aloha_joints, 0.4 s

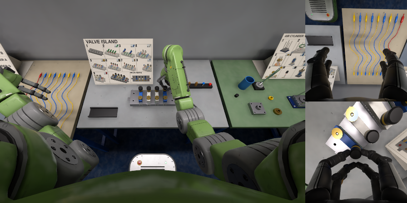R joints -13 20 21 73 117 151 84, 561 -90 99, 0 0 -100, 69 72 0, 22, tips 19 -20 146, 18 18 146, -18 5 146, -18 -6 146. L joints 50 13 82 20 66 -155 -74, 402 576 252, 0 0 -100, 0 100 0, 126, tips 18 74 147, 18 -74 147, -18 -74 147, -18 74 147. Torso joints 782. Base. Head 0 62. Camera 98 2 760, 47 0 -88, 0 -100 0
[0.868, 0.232, 1.434, 0.349, 1.147, -2.698, -1.292, 1.00, 0.018, 0.074, 0.147, 0.018, -0.074, 0.147, -0.018, -0.074, 0.147, -0.018, 0.074, 0.147, -0.219, 0.353, 0.372, 1.269, 2.043, 2.639, 1.461, 0.17, 0.019, -0.020, 0.146, 0.018, 0.018, 0.146, -0.018, 0.005, 0.146, -0.018, -0.006, 0.146, 0.782, 0.000, 0.000, 0.000, 0.001, 1.082]

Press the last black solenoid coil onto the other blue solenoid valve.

[0.867, 0.233, 1.432, 0.348, 1.146, -2.697, -1.292, 1.00, 0.018, 0.074, 0.147, 0.018, -0.074, 0.147, -0.018, -0.074, 0.147, -0.018, 0.074, 0.147, -0.220, 0.362, 0.333, 1.280, 2.086, 2.588, 1.504, 0.06, 0.019, -0.012, 0.144, 0.015, 0.007, 0.143, -0.018, -0.005, 0.141, -0.018, 0.003, 0.141, 0.782, 0.000, 0.000, 0.000, 0.000, 1.081]
